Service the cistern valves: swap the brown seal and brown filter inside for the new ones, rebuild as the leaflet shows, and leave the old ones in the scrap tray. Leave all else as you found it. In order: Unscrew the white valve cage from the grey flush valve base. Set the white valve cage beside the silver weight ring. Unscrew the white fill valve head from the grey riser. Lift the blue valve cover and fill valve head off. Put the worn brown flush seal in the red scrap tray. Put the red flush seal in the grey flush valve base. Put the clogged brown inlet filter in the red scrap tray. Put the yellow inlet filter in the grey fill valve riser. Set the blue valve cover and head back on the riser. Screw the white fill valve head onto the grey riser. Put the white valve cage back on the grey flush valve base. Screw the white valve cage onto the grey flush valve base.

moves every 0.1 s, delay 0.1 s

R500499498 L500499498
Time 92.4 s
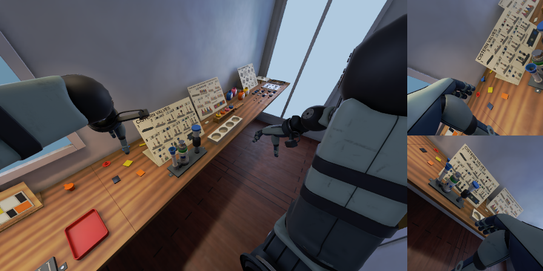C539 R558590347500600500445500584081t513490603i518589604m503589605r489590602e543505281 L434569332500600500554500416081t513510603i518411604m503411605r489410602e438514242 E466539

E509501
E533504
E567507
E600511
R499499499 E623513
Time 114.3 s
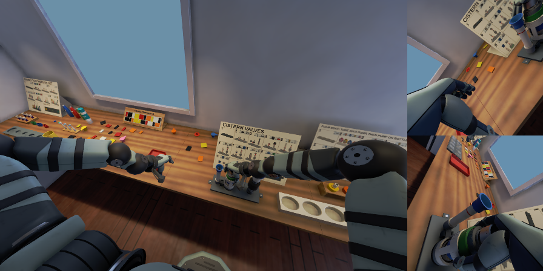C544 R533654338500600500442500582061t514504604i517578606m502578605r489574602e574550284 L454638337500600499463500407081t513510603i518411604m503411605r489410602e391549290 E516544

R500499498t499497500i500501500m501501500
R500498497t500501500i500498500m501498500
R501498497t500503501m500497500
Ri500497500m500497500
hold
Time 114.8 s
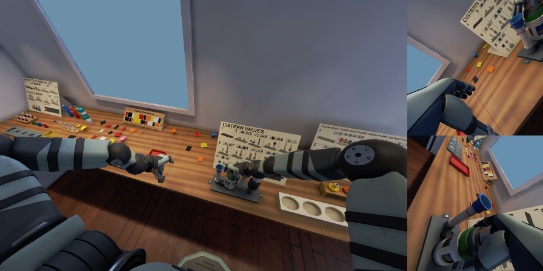C544 R533654338500600500442500582067t513500604i517579605m503579605r489578602e574550284 L454638337500600499463500407081t513510603i518411604m503411605r489410602e391549290 E516544

hold
R500500498500524500500
R500500498500547500500
R499498498500555500500e469501509
R499497499501555500500
R500498499501556499500
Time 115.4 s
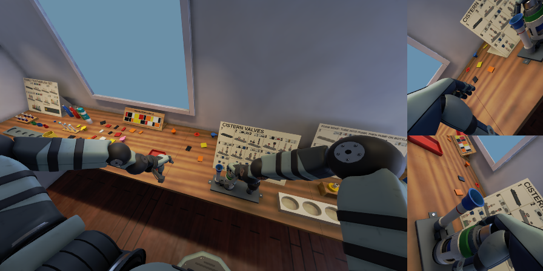C544 R533654338499600499491501600064t513501605i517578605m503578605r489578602e567549286 L454637337500600500463500407081t513510603i518411604m503411605r489410602e391549290 E516544

R501499500500558499500
R501499499500559499500
R501499498500557499500m500498500r500499500
R501500497500544499500t500503500i500496500m500495500r500496500
R501500497500529500500t500507500i500492500m500492500r500493500
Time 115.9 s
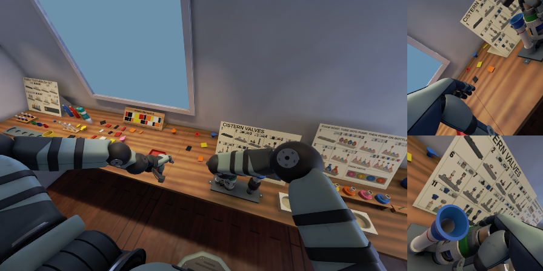C544 R533654338499600499580501560064t513501605i517578605m503578605r489578602e544560291 L454637337500600499463500407081t513510603i518411604m503411605r489410602e392549290 E516544

R501499498501515500500t500510500i500490500m500495500r500496500e484509499
R501499498t500504500i501500500m500495500r500496500
Rt500502500i500502500m500501500r500495500
R501499498500497500500t501513499i500492500m500496500
R501500499500478499500t502531494i499481498m500491499
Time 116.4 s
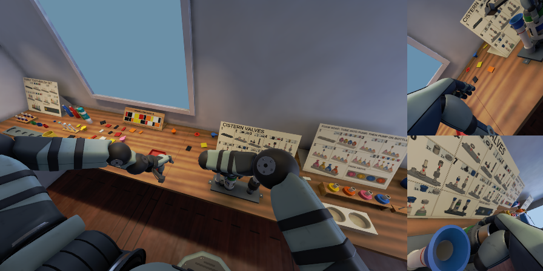C544 R533654337499600500593500536053t513507605i518574606m503572605r489570602e537564290 L454637337500600499463500407081t513510603i518411604m503411605r489410602e392549290 E516544

R501500499500457500500t504544485i499472495m500484497
R501499499500445500500
R500499499500443501500t504542484i500471494m501483496r500497500
R500499499500444501500t503538487i500473495m501484497r500496500e548480492
R499500499500445501500t502532491i500477497m502487498
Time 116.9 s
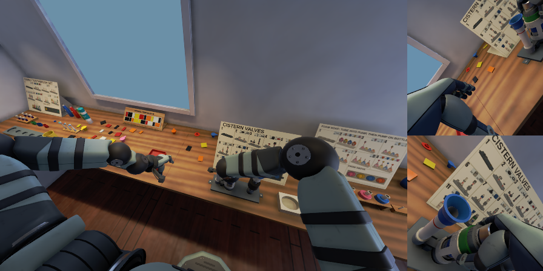C544 R533654338500600500546500589047t513511605i517572605m502571605r489567602e552552289 L454637337500600500463500407081t513510603i518411604m503411605r489410602e392549291 E516544

R499500499500445500500t501524495i500482498m501490498
R499499499500445501500t500515498i500488499m501493499
R499499499500455501500t500507500i500495500m500497500
R499499498501469501500t501501500i500501500m499500500r500501500
R499499498500483500500t501501500m500501500
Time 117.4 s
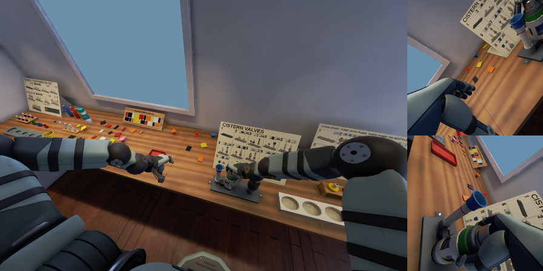C544 R533654338500600500456500590049t512509605i518571605m503571605r489564603e571548284 L454638337500600499463500407081t513510603i518411604m503411605r489410602e391550290 E516544

Rt501501500i500501500m500501500r500502500
R499500498t500501500i500501500m500501500r500502500
Rt500500499i500502500m500502500r500503500
R500500498500516501500t501496499i500506500m500506500r500507500
R500500499500539500500t501490499i500509500m501509500r500511500
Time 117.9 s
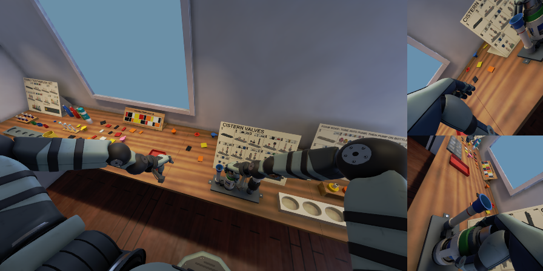C544 R533654338500600500443501582053t512507605i518574605m502573605r489566602e573549284 L454638337500600499463500407081t513510603i518411604m503411605r489410602e391550290 E516544

R500499499500553500500m501507500r500510500e471499508
R500499499501556499500t500496501i500503500m501502500
R500499499501556499500i500499500m501499500
R501498500501557499500t500502501i500498500m500497500
R502498500500558499500t500502500i500497500
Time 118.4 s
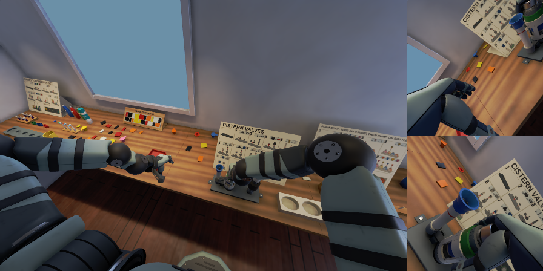C544 R533654338499600499524501597069t513499605i518582606m503580606r489578603e558550288 L454638337500600499463500407081t513510603i518411604m503411605r489410602e391550290 E516544

R502499500500559499500t500499500i500499500m500500499
R502499498500549499500t500502500i500498500m500498500r500497500
R501499497500534499500t500505500i500495500m500494500r500494500
R501499498500519500500t500509500i500492500m500491500r500491500
Rt500510500i500490500m500495500r500496500
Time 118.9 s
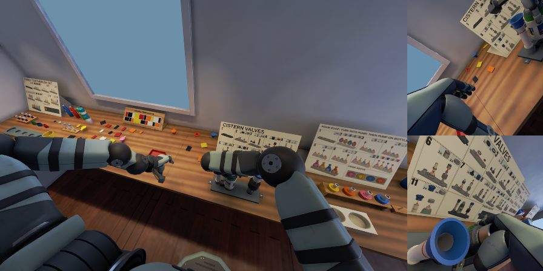C544 R533654338500600500591500542063t513502605i518578606m503576605r489575603e539563290 L454638337500600499463500407081t513510603i518411604m503411605r489410602e392549290 E516544

Rt500503500i500496500m501500500r500496500
Rt500498500i500501500m500499500r500497500
R501500498501485500500t501517498i500491499m500494499
R501500498501463500500t502535492i499480498m500488498
R501499498500448500500t503545484i499473495m500485497e539473498
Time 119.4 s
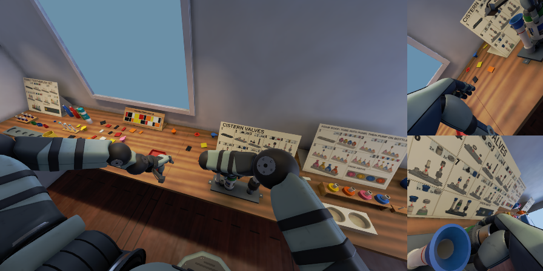C544 R533654338500600500590500543051t513508605i518573605m503572605r489568603e539563291 L454638337500600499463500407081t513510603i518411604m503411605r489410602e392549290 E516544

R502499498500443500500t503543485
R502499499500443500500i500472494m501482496r500497500
R501499499500444501500t502537488i500475496m502483497r500496500
R501499499500445501500t500529492i500480497m502487498
R501499499500445501500t499521496i499485499m501490499r501496499
